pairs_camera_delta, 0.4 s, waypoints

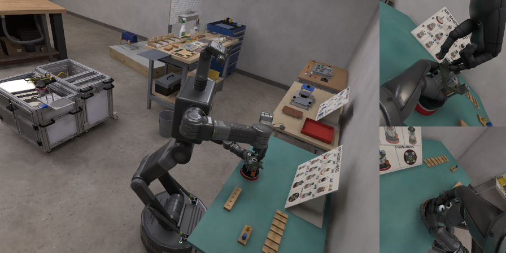R 410 170 1444, -15 81 56, -19 53 -82, 27, tips 15 26 125, 23 68 126, 6 68 126, -10 42 62, -22 39 57. L 373 227 1445, 12 65 -75, -98 -6 -20, 55, tips 0 -12 126, 28 -86 128, 3 -78 132, -13 -118 118, -30 -109 99. Base. Camera 1840, 14 -81 -56

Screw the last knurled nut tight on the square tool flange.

R: position x=-1 y=+0 z=+0 rotation rx=+5.9 ry=-31.9 rz=-21.6 grip=-1 thumb thumb_x=+0 thumb_y=+0 thumb_z=+0 index index_x=+0 index_y=+0 index_z=+0 middle middle_x=+0 middle_y=+0 middle_z=+0 ring ring_x=+0 ring_y=-1 ring_z=+3 little little_x=+1 little_y=-1 little_z=+1 | L: position x=+0 y=+0 z=+0 rotation rx=+0.0 ry=+0.7 rz=-0.6 grip=-15 thumb thumb_x=+0 thumb_y=-32 thumb_z=-3 index index_x=-3 index_y=+21 index_z=-1 middle middle_x=+0 middle_y=+12 middle_z=-3 ring ring_x=+0 ring_y=+0 ring_z=+0 little little_x=-1 little_y=-1 little_z=-1 | base forward=+0 left=+0 turn_left=+0.0
